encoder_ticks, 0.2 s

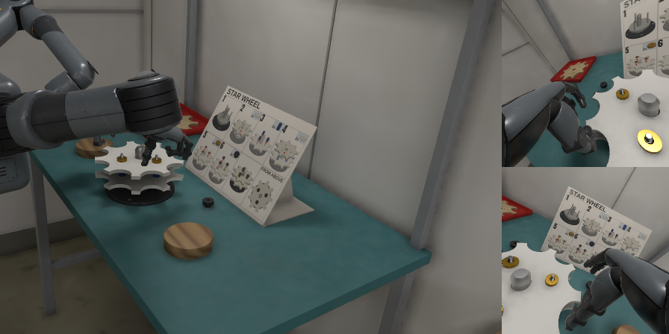R joints 95 88 -88 134 -120 61 -85, 477 -133 1008, 13 20 -97, 97 -21 9, 95, tips 17 -11 122, 29 103 125, 6 99 125, -13 40 67. L joints 107 62 -96 135 -117 89 -42, 425 90 987, 20 -12 -97, -80 -60 -9, 21, tips 17 -21 107, 26 -72 109, 6 -44 75, -13 -41 66. Torso joints 636. Base. Camera -216 -1130 1539, 65 64 -41, 72 -68 9
3124,3046,1050,3575,684,2747,1081,95,17,-11,122,29,103,125,6,99,125,-13,40,67,3262,2750,959,3582,716,3056,1574,21,17,-21,107,26,-72,109,6,-44,75,-13,-41,66,636,0,0,2048

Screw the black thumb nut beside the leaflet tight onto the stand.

3125,3046,1050,3575,684,2748,1081,96,17,-13,122,29,106,124,6,107,124,-13,40,66,3262,2750,959,3582,716,3056,1574,21,17,-20,107,26,-73,109,6,-44,74,-13,-41,66,636,0,0,2048
